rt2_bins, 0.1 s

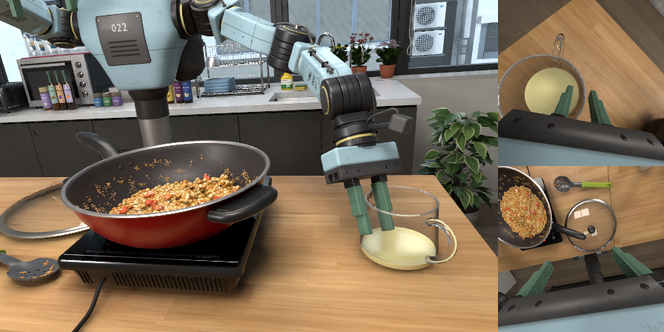R 421 27 433, 0 0 -100, 0 -100 0, 110. L 578 626 66, 47 20 -86, 51 -85 9, 30. Camera 1081 549 349, -92 -20 -34, -19 98 -8

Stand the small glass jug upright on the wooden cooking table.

0 128 128 128 128 128 128 0 127 128 129 128 128 128 186
